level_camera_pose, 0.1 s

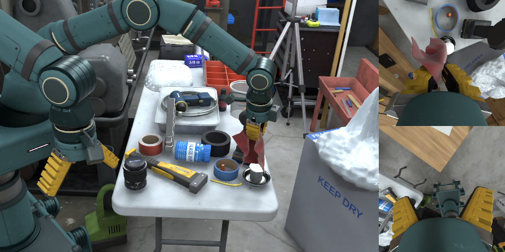R -181 447 554, 0 100 0, -72 0 -70, 87. L 217 562 930, 9 99 15, 51 -17 84, 0. Camera 772, 2 51 86, 100 -4 0
R455612389500600500428500430087 L554640483509599515551483584000

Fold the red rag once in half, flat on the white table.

L554640482509599515551483584000
